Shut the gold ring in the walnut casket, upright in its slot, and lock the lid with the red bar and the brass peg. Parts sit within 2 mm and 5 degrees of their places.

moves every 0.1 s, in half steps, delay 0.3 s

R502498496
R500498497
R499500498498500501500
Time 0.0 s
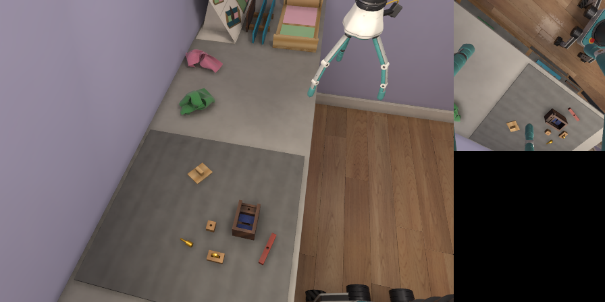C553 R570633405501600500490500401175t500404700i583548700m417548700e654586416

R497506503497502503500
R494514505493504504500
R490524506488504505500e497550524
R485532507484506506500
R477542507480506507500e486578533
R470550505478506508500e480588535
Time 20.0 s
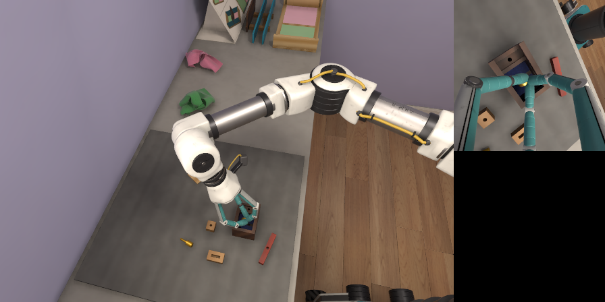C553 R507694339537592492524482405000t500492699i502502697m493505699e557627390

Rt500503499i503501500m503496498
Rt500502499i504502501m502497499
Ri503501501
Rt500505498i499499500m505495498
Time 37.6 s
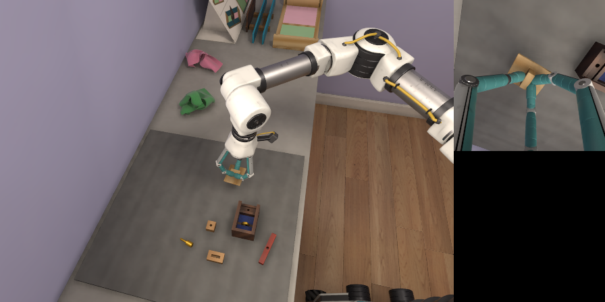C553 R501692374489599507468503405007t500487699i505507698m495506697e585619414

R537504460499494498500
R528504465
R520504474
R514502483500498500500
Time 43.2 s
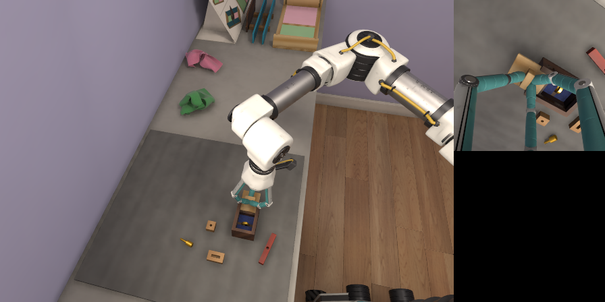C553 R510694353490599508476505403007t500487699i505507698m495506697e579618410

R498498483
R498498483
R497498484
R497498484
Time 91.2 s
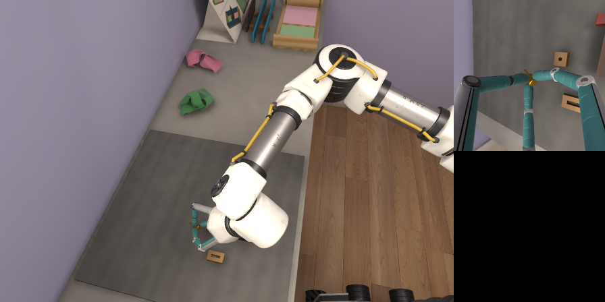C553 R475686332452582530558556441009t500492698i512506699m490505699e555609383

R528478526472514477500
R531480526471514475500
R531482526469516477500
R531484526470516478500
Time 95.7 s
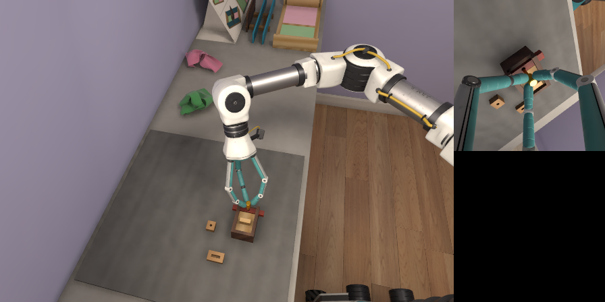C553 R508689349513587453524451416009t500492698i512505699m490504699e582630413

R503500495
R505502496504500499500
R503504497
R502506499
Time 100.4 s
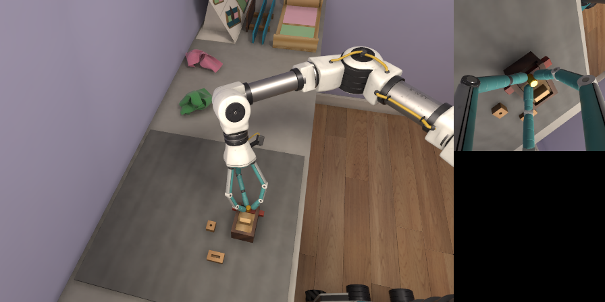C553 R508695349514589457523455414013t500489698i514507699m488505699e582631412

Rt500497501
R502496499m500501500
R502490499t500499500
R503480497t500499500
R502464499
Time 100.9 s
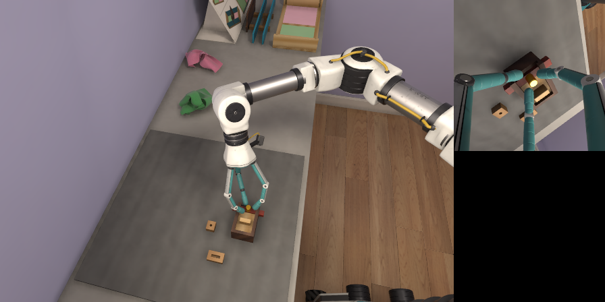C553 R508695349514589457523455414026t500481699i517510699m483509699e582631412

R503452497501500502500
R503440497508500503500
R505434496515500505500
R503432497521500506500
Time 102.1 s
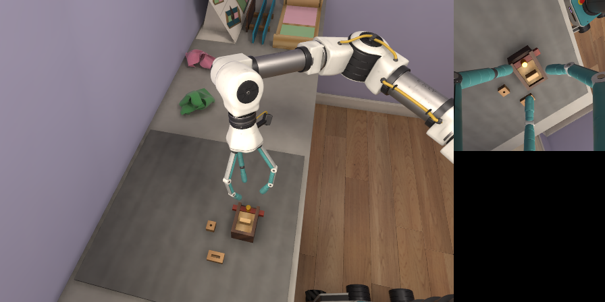C553 R508672351508596475526474407062t500462699i533519699m468519699e580619411

R505468506511500504500
hold
R503490500
hold
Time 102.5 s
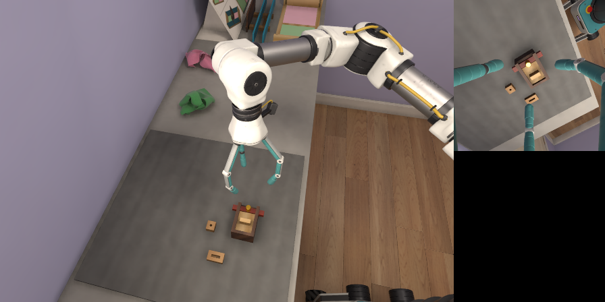C553 R509664353505599485527484405089t500449699i544525699m456525699e579613409

hold
hold
hold
hold
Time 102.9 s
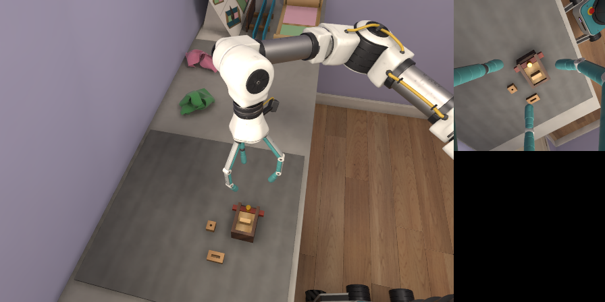C553 R509662354504599487526486405089t500449699i544526699m456525699e579611409

hold
hold
hold
hold
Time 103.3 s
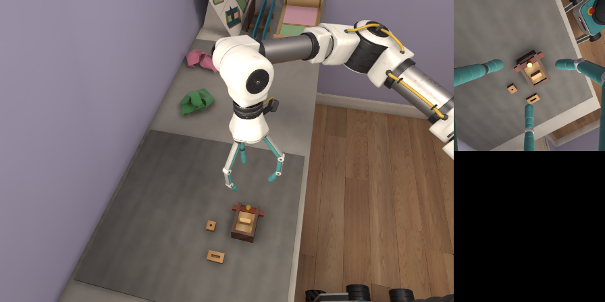C553 R509662354504599487526486405089t500449699i544526699m456525699e579611409

hold
hold
hold
hold
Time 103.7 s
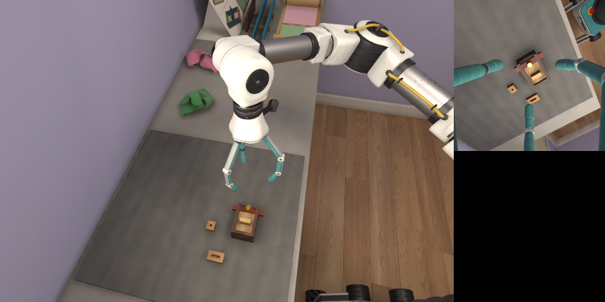C553 R509662354504599487526486405089t500449699i544526699m456525699e579611409

done
